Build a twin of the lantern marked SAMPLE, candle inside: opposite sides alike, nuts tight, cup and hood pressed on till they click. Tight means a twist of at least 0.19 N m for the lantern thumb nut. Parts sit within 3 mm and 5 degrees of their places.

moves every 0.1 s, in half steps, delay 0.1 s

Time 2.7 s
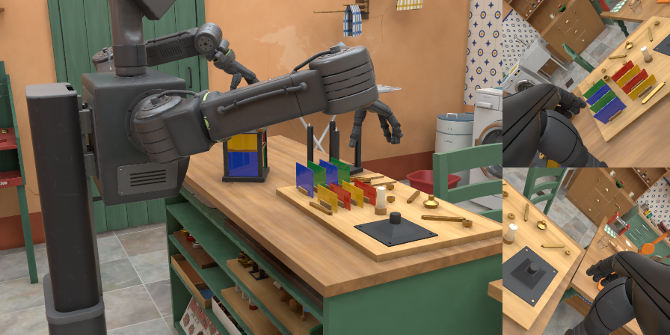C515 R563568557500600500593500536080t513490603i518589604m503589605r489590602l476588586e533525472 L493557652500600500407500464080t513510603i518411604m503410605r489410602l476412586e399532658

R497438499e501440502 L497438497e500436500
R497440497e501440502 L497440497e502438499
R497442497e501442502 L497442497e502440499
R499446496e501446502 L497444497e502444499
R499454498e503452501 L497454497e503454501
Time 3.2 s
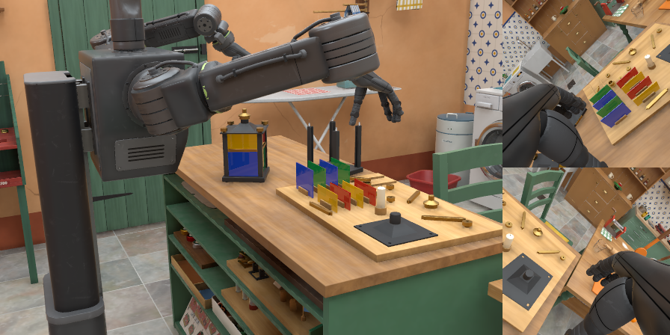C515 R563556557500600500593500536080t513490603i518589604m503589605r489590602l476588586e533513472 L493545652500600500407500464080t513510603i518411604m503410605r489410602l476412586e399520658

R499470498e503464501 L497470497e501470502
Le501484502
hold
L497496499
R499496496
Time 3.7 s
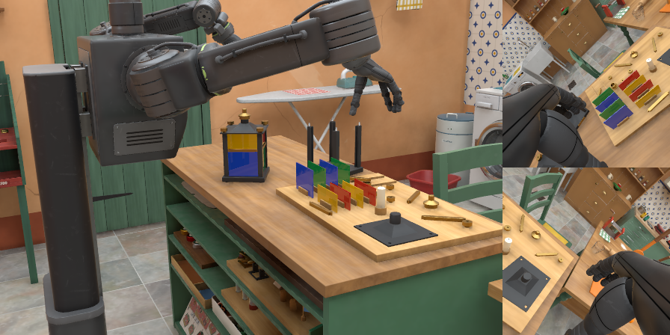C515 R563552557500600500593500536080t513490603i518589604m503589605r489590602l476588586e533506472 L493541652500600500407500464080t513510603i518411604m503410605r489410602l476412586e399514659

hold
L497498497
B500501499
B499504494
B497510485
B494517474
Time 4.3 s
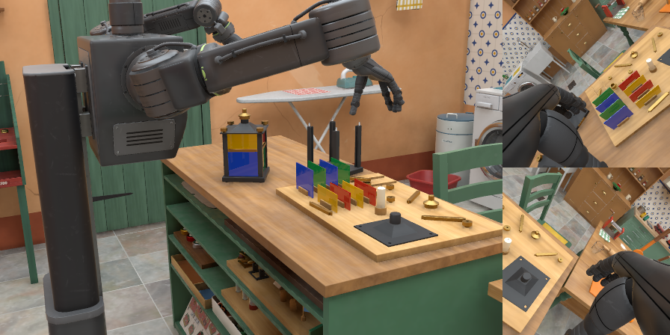C515 R563551556500600500594500535080t513490603i518589604m503589605r489590602l476588586e530506471 L494540652500600500406500465080t513510603i518411604m503410605r489410602l476412586e400514661

B492525463
B491531453
B490537445
B489542437
B488547431
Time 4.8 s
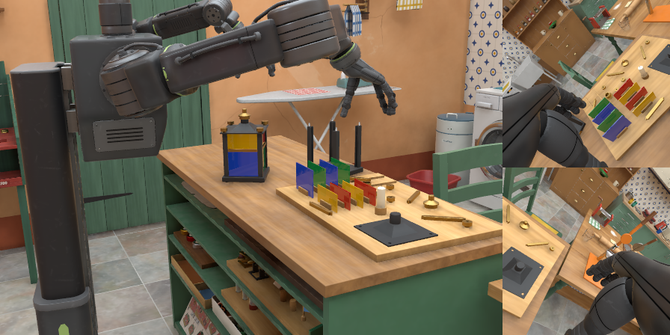C515 R556551547500600500598500522080t513490603i518589604m503589605r489590602l476588586e514506468 L501540652500600500402500478080t513510603i518411604m503410605r489410602l476412586e410514674

B487550426
B486553422
B486555419
B486555418
B486555419
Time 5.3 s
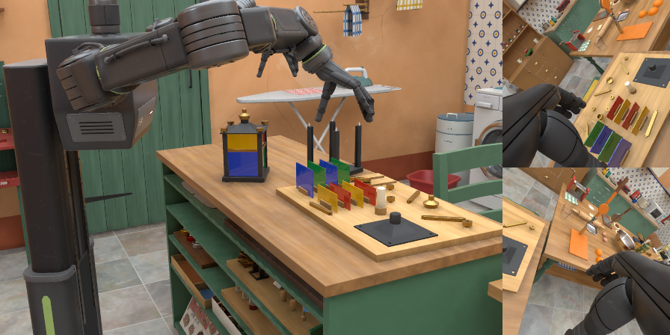C515 R541551534500600500600500494080t513490603i518589604m503589605r489590602l476588586e479506470 L517540650500600500400500506080t513510603i518411604m503410605r489410602l476412586e435514696

B487553421
B487551424
B488548429
B488544435
B489538443
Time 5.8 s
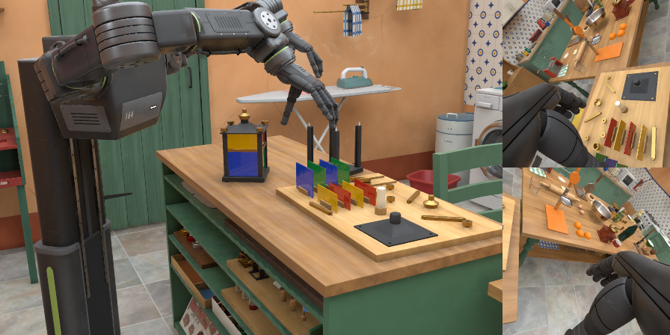C515 R521551526500600500593500464080t513490603i518589604m503589605r489590602l476588586e439506485 L534541643500600500407500536080t513510603i518411604m503410605r489410602l476412586e472514712

B491532451
B493526460
B494520470
B496513481
hold
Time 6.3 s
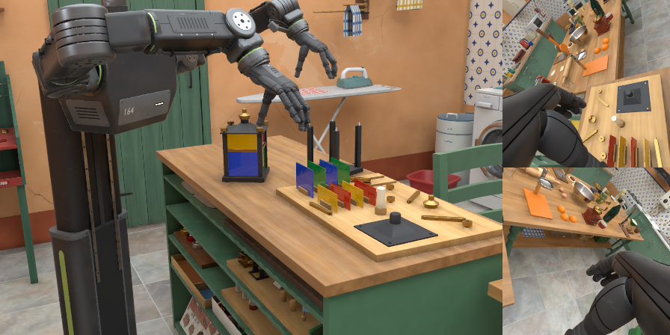C515 R511551523500600500587500451080t513490603i518589604m503589605r489590602l476588586e426506493 L541541638500600500413500550080t513510603i518411604m503410605r489410602l476412586e486513715

hold
hold
hold
hold
hold
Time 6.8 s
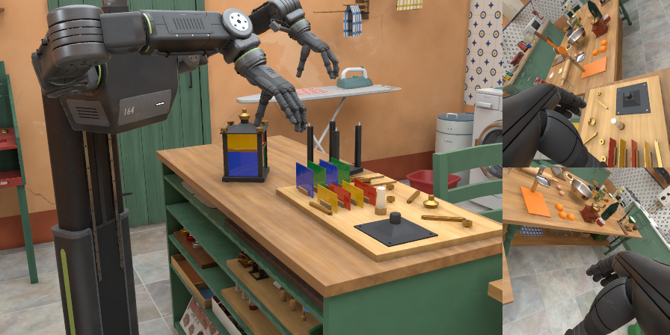C515 R510551523500600500586500449080t513490603i518589604m503589605r489590602l476588586e425506494 L541540637500600500414500551080t513510603i518411604m503410605r489410602l476412586e488514715

hold
hold
hold
hold
Lr500501500
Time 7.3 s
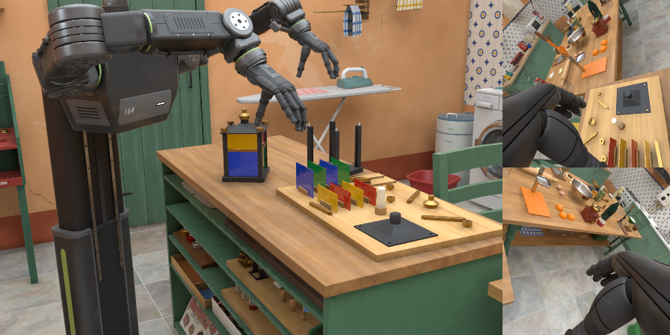C515 R510551523500600500586500449080t513490603i518589604m503589605r489590602l476588586e425506494 L541541637500600500414500551080t513510603i518411604m503410605r489410602l476412586e488514715

Li501500500r500515501l500505502
Li502500500m501500500r500540492l503528506
Lm502500500r502553468l506550491
Lr502538454l506548467
Ll502526462
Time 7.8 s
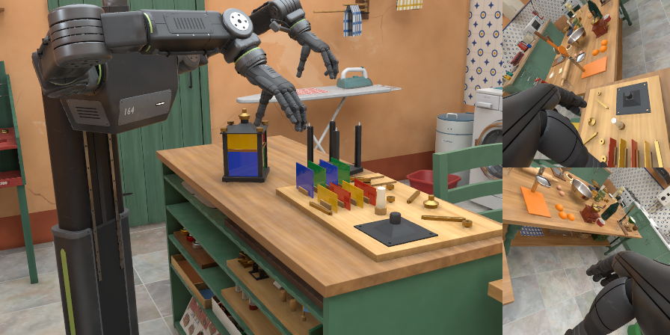C515 R510551523500600500586500449080t513490603i518589604m503589605r489590602l476588586e425506494 L541541637500600500414500551080t513510603i520411604m505410605r491460583l481453586e488514715

Ll501505474
Ll501499492
Lr500500498
L499500503l501500498
L504506505498498501500e499504503
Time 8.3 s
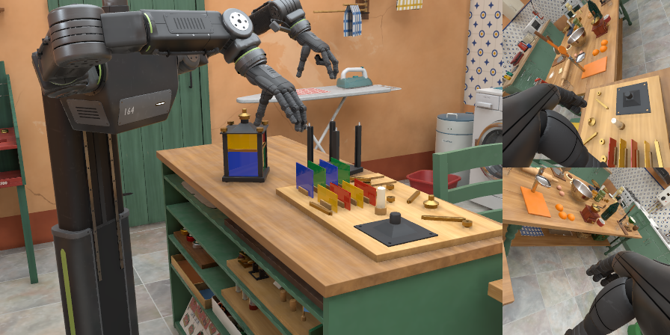C515 R510551523500600500586500449080t513490603i518589604m503589605r489590602l476588586e425506494 L541541637500600500414500551080t513511603i520411604m505410605r491467556l482468552e488514715

L514514510494496502500e501516502
L525524513492494502500l500499499e506532500
L535534512490492503500e512544498
L540546508489492504500e518552496
L545558496489494506500e522562489
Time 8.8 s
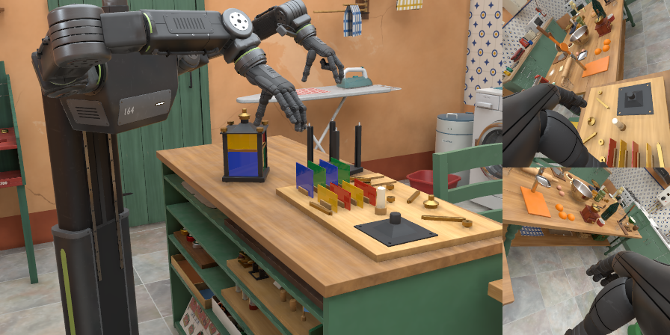C515 R510551523500600500586500449080t513490603i518589604m503589605r489590602l476588586e425506494 L546545639498600495412500548080t513511603i520411604m505410605r491467555l482467550e489518716

Re500498500 L547564483491498505500e533564479
Re500496500 L546568466495502504500e544560467
L543566451500506500500e552550458
L539560439505510496500e556536451
L536550436508512493500e556520446
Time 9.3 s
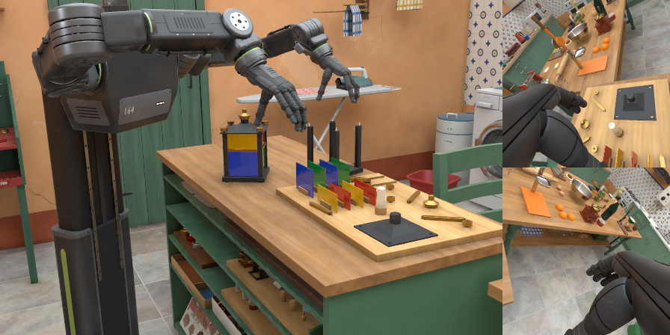C515 R510551523500600500586500449080t513490603i518589604m503589605r489590602l476588586e425506494 L556558634494599491412499548080t513511603i520411604m505410605r491467555l482467550e495529711

L531538440510514493500e551510448
L525528448512512492500e542502455
L518518458511510490500e534498462
L514512470508508493500e528494468
L507506481504504494500
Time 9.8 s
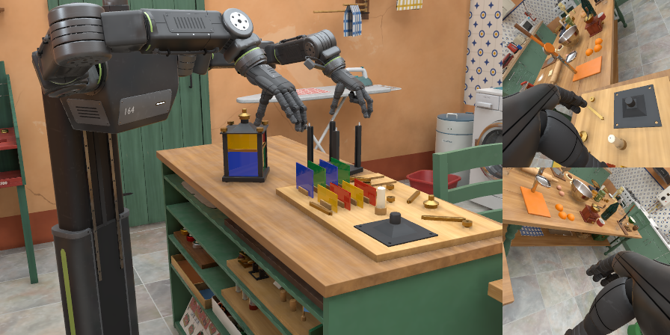C515 R510551523500600500586500449080t513490603i518589604m503589605r489590602l476588586e425506494 L563566623499600499417500555080t513511603i520411604m505410605r491467555l482467550e505532701

hold
hold
L496498499
hold
hold
hold
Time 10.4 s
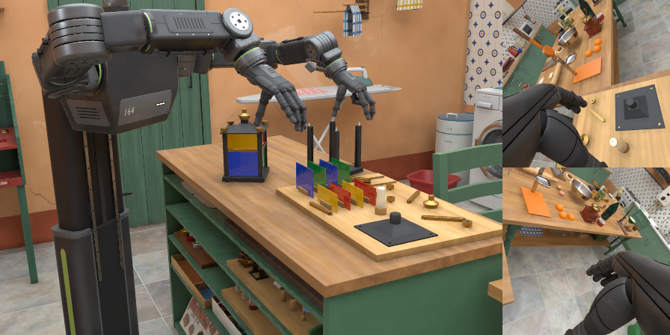C515 R510551523500600500586500449080t513490603i518589604m503589605r489590602l476588586e425506494 L563566622500600500417500556080t513511603i520411604m505410605r491467555l482467550e506531700

hold
L494496500
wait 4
R476494478500498500500t500505501i500495501m500494500r500495500l500496502e474494490 L499466504t500495501i500508501m500506500
R454492456500496500500t500511501i500489501m500489500r500489500l500492504 L506436513t500489501i500514501m500511500
R426500433500492500500t500511501i500487501m500488500r500488500l500492504 L524416536500502500500t500488501i500514501m500512500
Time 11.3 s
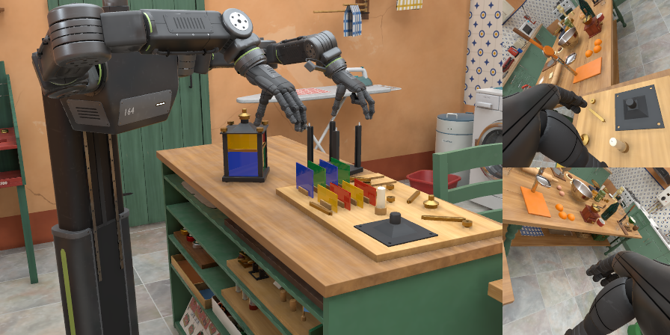C515 R509551522500600500586500450080t513493604i518586605m503586605r490587602l476585587e421505493 L563564623500600500417500556080t513508604i520416605m505414605r491467555l482467550e506530700

R407510419500486500500t500512500i500489500m500488500r500488500l500494503 L541422562502504499500t500488500i500511500m500512500
R395522414500482500500t500511500i500489500m500488500r500488500l501492502 L555468587502506499500t500488500i500504500m500512500
R391528417500480500500t500511500i500491500m500489500r500489500l501490502 L561520604500508500500t500495500i500504500m500505500
R389534422500480500500t500505500i500498500m500499500r500494500l500492501 L558570609500508500500t500495500i500504500m500505500
R384538428500478500500t500501500i500499500m500499500r500499500l500498500 L551596607t500495500i500503500m500501500
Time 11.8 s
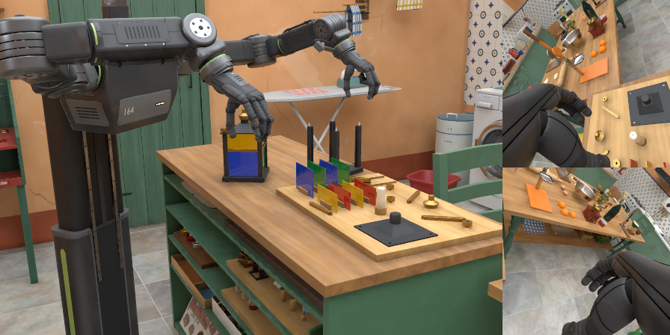C515 R490554506500600500591500459044t513510605i518568606m503568605r490568602l477571592e395513485 L573556637499600500419500559049t513492605i520430606m505430605r491467555l482467550e502529704

R378538434501478502500t500500499i500498500m500499500r500499500l500497500 L542610598501504497500t500499500m500502500
R374538440501478502500t500507499i500494499m500496499l500498500 L533618588501504497500t500496500i500502500m500503500
R369538445501478502500t500501500i500498500m500498500 L526624580501504497500t500501500i500501500m500501500
R370538454500478500500t500504500i500498500m500498500 L522630575499504498500
R384532466500480500500t500499500i500502500m500500501 L519636572500504500500t500501500
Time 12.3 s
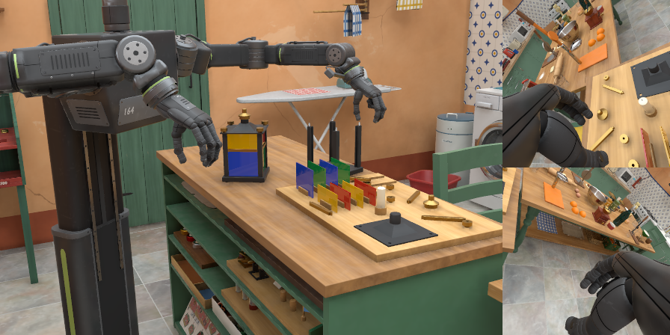C515 R469561494500600500596500472038t513514604i518564605m503566605r490566602l477568592e371522487 L580577654500600500421500562042t513488605i520433606m505433605r491467555l482467550e499531707

R405524480501484502500t500499500i500501500 L518638568502504499500
R438514490 L516642562
R468508498501496502500 L514642556501502497500e518546471
Re491508505 L508632544e517548469
L503612530
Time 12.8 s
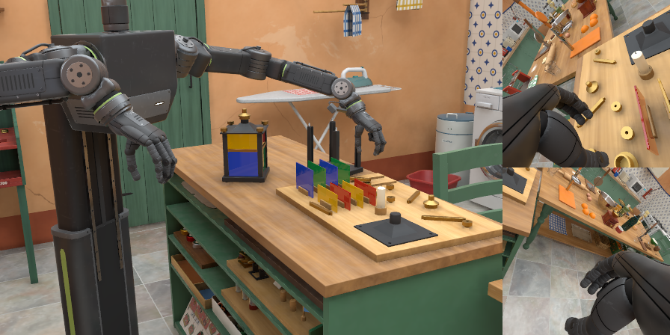C515 R451566489500600500598500482040t513513604i518566605m503566606r490566602l477568592e353528495 L585608668499600500423500564044t513489605i520433606m505432605r491467555l482467550e501540703

L499574517
hold
hold
hold
hold
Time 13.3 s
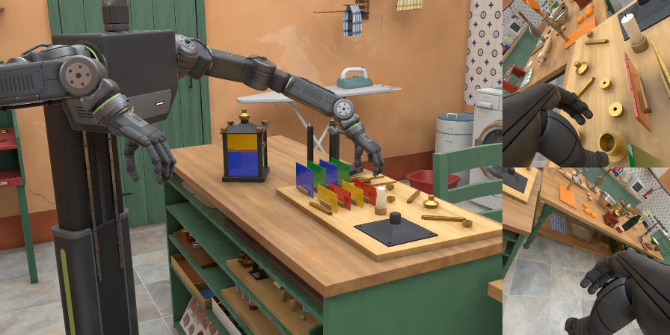C515 R451566489500600500598500482040t513513604i518566605m503566606r490566602l477568592e353529495 L585620671500600500423500564044t513489605i520433606m505432605r491467555l482467550e502544701

hold
hold
hold
R496498499 L500498500
hold
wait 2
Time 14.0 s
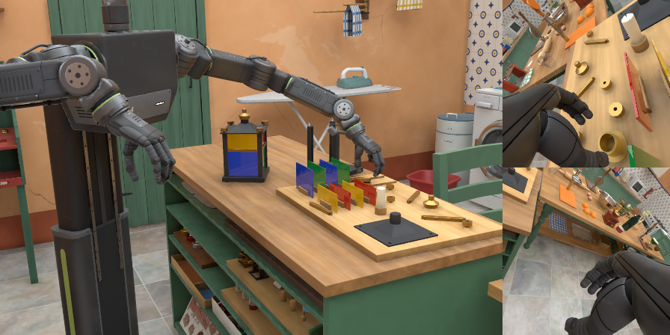C515 R451566489500600500598500482040t513513604i518566605m503566606r490566602l477568592e353529495 L585620671500600500423500564044t513489605i520433606m505432605r491467555l482467550e503545701

L493520498
L489540497t500498500i500502500m500502500
L489556499t500495500i500503500
L494556500t500498500i500502500m500502500
L496540501t500494499i500503499m500503499
L498522501t500501500i501500500m500501500
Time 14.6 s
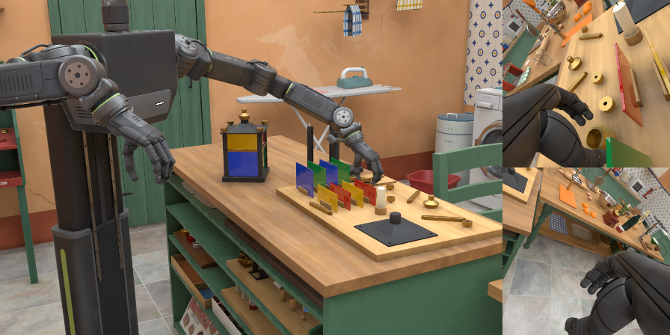C515 R451566489500600500598500482040t513513604i518566605m503566606r490566602l477568592e353529495 L584627671500600500423500564038t513486605i520435606m505434605r491467555l482467550e503549698

Li500499500
Lt500499500i500502500m500502500
Lt500495500i500505500m500505500
Lm500505500
L498498501t500496500i500505500m500505500
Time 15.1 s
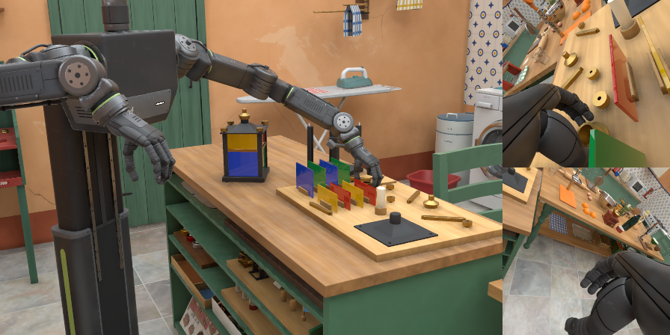C515 R451566489500600500598500482040t513513604i518566605m503566606r490566602l477568592e353529495 L584630671500600500423500564031t513483604i520439605m505439605r491467555l482467550e503551697

Lt500496500i500505500m500505500
Lt500496500i500505500m500505500
Lt500499500i500505500m500505500
Lt500501500i500505500m500500499
Li500506500m500499500
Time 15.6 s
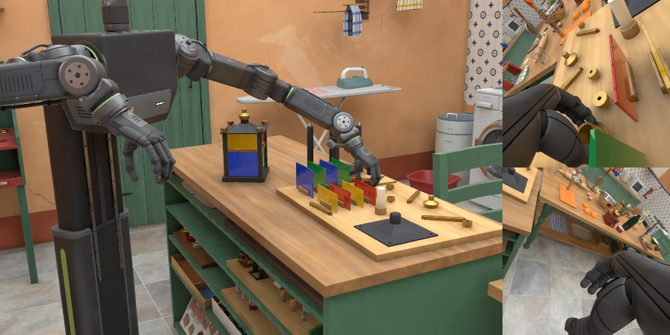C515 R451566489500600500598500482040t513513604i518566605m503566606r490566602l477568592e353529495 L584630671500600500423500564022t513480605i520445605m505444606r491467555l482467550e503551697

Lt500495499i500501499m500502499
Lt501488497i499503498m500506498r500499499l500500499
Lt501487497i499503498r500500497l501500498
Lt500490498m500505499
Lt500489498i499505499m500506499r500500498l501500498
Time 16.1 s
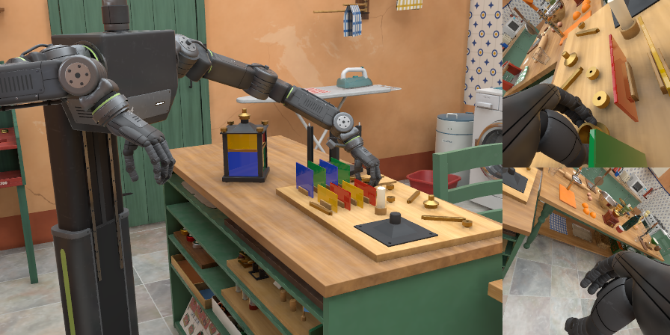C515 R451566489500600500598500482040t513513604i518566605m503566606r490566602l477568592e353529495 L584630671500600500423500564020t513479604i520447605m505444605r491466553l482467549e503551697

Lt500487497i499506499m500507498r500500498l500500498
L498492501r500500498l500500498
L500482500r500500498l500500498
L500464500r500500498
L501446502t501487497r500499498l500499498
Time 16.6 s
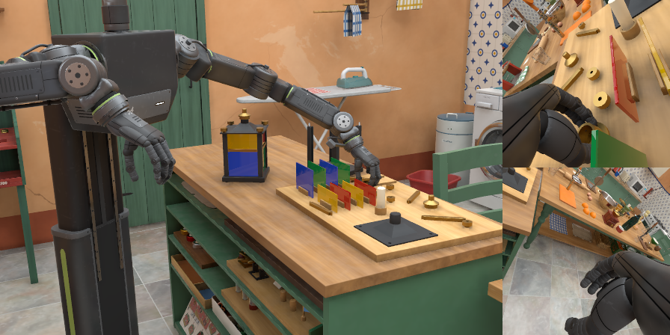C515 R451566489500600500598500482040t513513604i518566605m503566606r490566602l477568592e353529495 L584629671500600500423500564020t513478604i520447605m506444606r492467550l482467546e503549698

L501446502
L500460500t501486496i499506498m499508497r500499498l500499498
Lt502484495i499507497m499509496
L498492501t502482495i499508497m499510496r500499499l500499499
Lm500510496r500499499
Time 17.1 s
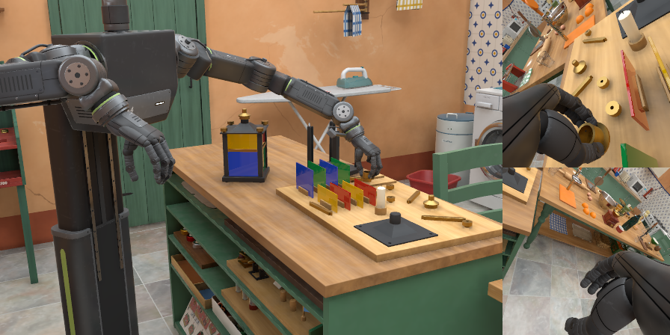C515 R451566489500600500598500482040t513513604i518566605m503566606r490566602l477568592e353529495 L585621671500600500423500564019t513478604i520448605m505445605r492466548l482466543e502546701

hold
L497494503r500499499
L495478523500498500500
L492456547500490500500
L491430576500472500500
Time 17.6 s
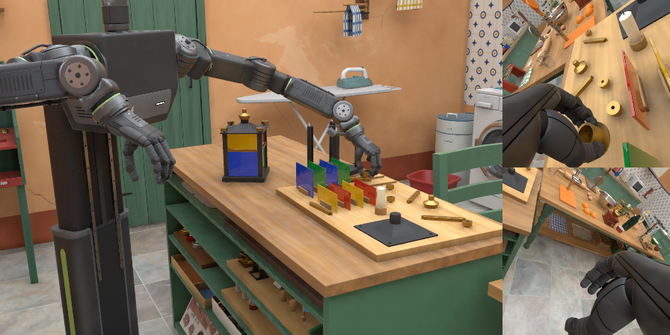C515 R451566489500600500598500482040t513513604i518566605m503566606r490566602l477568592e353529495 L585620673500600500423500563019t513478604i520448605m505445605r492464547l481465543e501544703

L490410600500454500500
L486400614500438500500
L482398619500430500500
L481400624500424500500
L480404626500422500500
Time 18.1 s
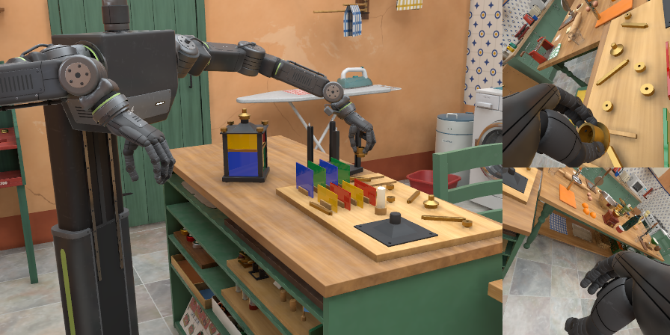C515 R451566489500600500598500482040t513513604i518566605m503566606r490566602l477568592e353529495 L582602693500600501405500532019t514478604i520448605m505445605r492464547l481465543e491530714

L477410631500418500500
L476414634500416500500e455462529
L471424639500414500500
L469440644500412500500
L465468648502412499500
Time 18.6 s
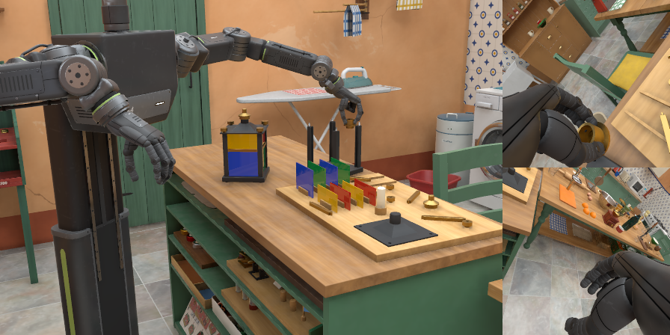C515 R451566489500600500598500482040t513513604i518566605m503566606r490566602l477568592e353529495 L578586717499600500402499482019t514478604i520448605m505445605r492464547l481465543e483522719

L467498641503416501500
L472540610503438501500
L480578574501462502500
L488604540
L490612522
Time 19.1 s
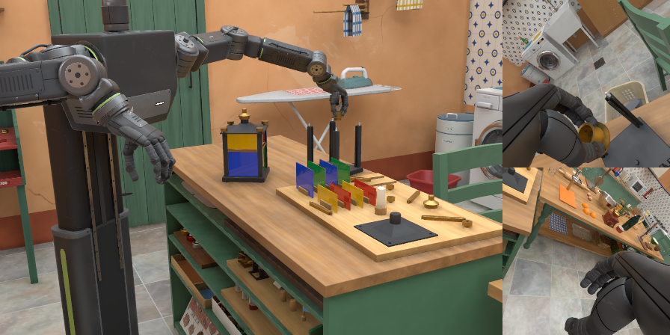C515 R451566489500600500598500482040t513513604i518566605m503566606r490566602l477568592e353529495 L573588742499600500423499437019t514478604i520448605m505445605r492464547l481465543e483522719

L492608509t500483495
L495594504502500499500
L496564499
L496534499
hold
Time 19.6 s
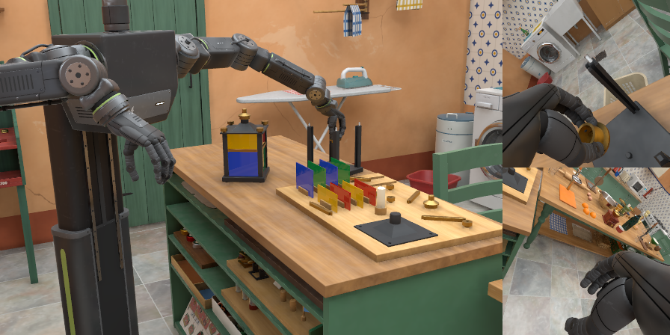C515 R451566489500600500598500482040t513513604i518566605m503566606r490566602l477568592e353529495 L572608745499600500424499434019t513478604i520448605m505445605r492464547l481465543e489529716

hold
hold
hold
L494498496
L491500492
L489510491
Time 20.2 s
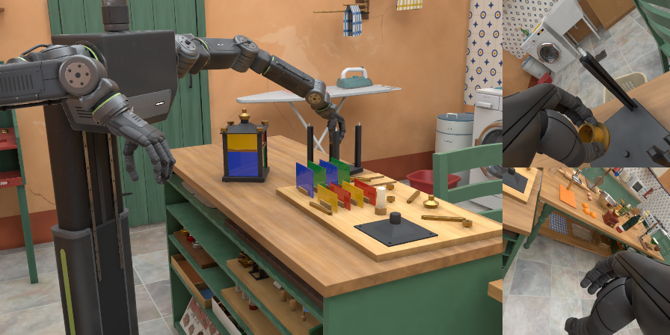C515 R451566489500600500598500482040t513513604i518566605m503566606r490566602l477568592e353529495 L572610745499600500424499434019t513478604i520448605m505445605r492464547l481465543e489530715

L492524494
L494544496
L495560497
L497566499
L496562501
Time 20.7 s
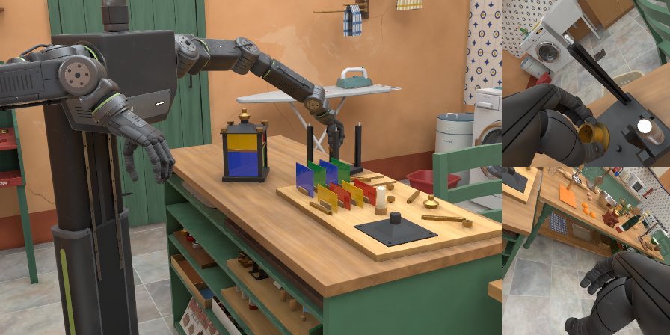C515 R451566489500600500598500482040t513513604i518566605m503566606r490566602l477568592e353529495 L571616744499600500424499435019t513478604i520448605m505445605r492464547l481465543e491533714

L498548501
L496532501
hold
L497506499
hold
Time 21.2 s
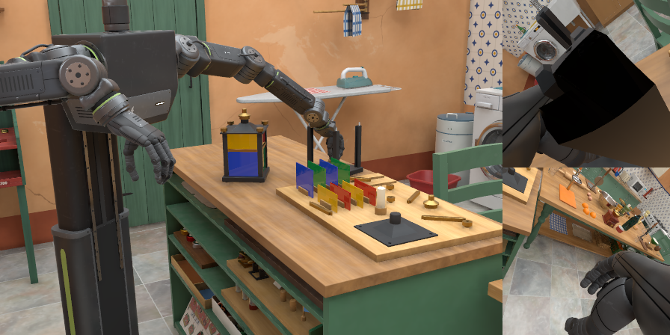C515 R451566489500600500598500482040t513513604i518566605m503566606r490566602l477568592e353529495 L570626744499600500424499435019t513478604i520448605m505445605r492464547l481465543e494539711

L498498501
hold
hold
L498506501
L498514501
L497520499
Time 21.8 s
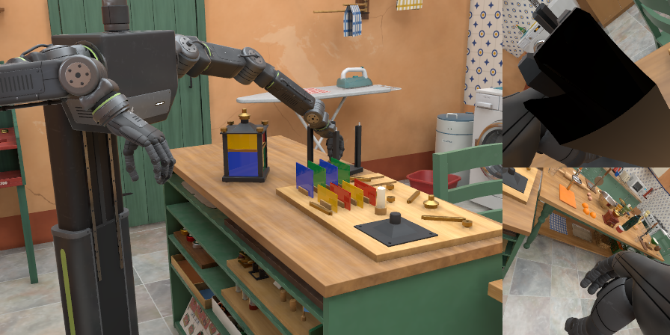C515 R451566489500600500598500482040t513513604i518566605m503566606r490566602l477568592e353529495 L570627744499600501424499435019t513478604i520448605m505445605r492464547l481465543e494540710

L497520499
L497518499
L497514499
L496510499
hold
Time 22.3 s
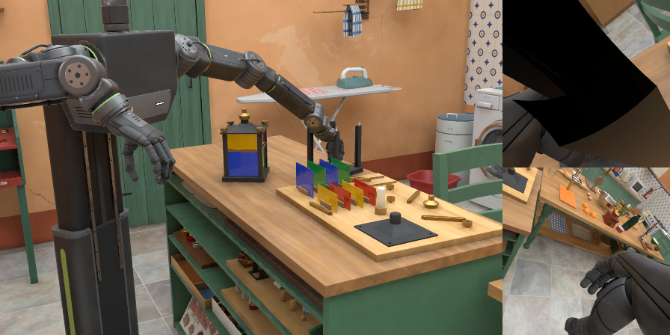C515 R451566489500600500598500482040t513513604i518566605m503566606r490566602l477568592e353529495 L570630744499600501424500435019t513478604i520448605m505444605r492464547l481465543e495543709

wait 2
L497504499t501486496i498506498m500509496
L497498499t501488497i498505499m500508497
L497494499t501490497i499504499
L496492499t500491498m500507498
L496492499t500492498i499504499
hold
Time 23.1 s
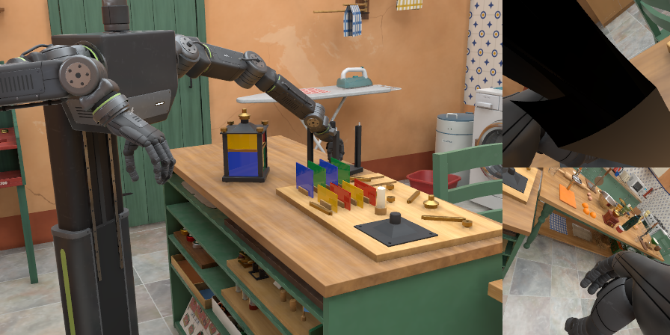C515 R451566489500600500598500482040t513513604i518566605m503566606r490566602l477568592e353529495 L570630744499600501424499435020t513478604i520447605m505444605r492464547l481465543e495542709

Lt500492498
Lt500493498i499504499
Lr500500501
Lt500493499
L496496499t500497500i500502500m500504499
L496498499t500499500i500501500m500500501r500500499
Lt500501500i500499500m500499500
R496500499 Lt500502500i500498500m500498500
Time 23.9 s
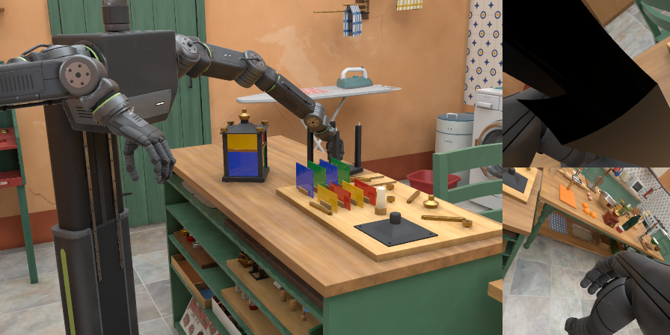C515 R451566489500600500598500482040t513513604i518566605m503566606r490566602l477568592e353529495 L570630744499600500424499435022t513479605i520446606m506443606r492464547l481465543e495542709

L498490501t500503499i500498499m500498499
L498476501i499498499m500498499
L500462500t500508500i499489499m500493499r500501501l500501502
L499454498t500506500i500490500r500502505l501502503
L497458497r500501504l501502505
